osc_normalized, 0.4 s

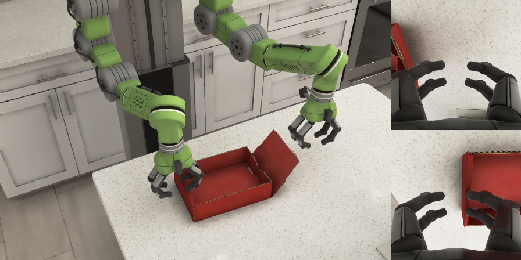R 484 -141 63, 2 2 -100, 7 100 2, 36, tips 18 -26 131, 18 26 130, -18 26 131, -18 -26 130. L 510 263 88, 6 -8 -100, 8 99 -8, 36, tips 18 26 131, 18 -26 131, -18 -26 131, -18 26 130. Base. Camera 1230 -398 923, -71 30 -64, 41 91 -3

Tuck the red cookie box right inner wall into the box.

[0.000, 0.000, 0.000, 0.000, 0.000, 0.000, 0.28, 0.000, 0.000, 0.000, 0.000, 0.011, 0.002, 0.000, 0.000, 0.000, 0.000, 0.000, 0.000, -0.024, -0.352, -0.179, -0.192, 0.012, -0.004, 0.42, 0.000, 0.000, 0.000, 0.000, 0.000, 0.000, 0.000, 0.000, 0.000, 0.000, 0.000, 0.000, 0.000, 0.000, 0.000]
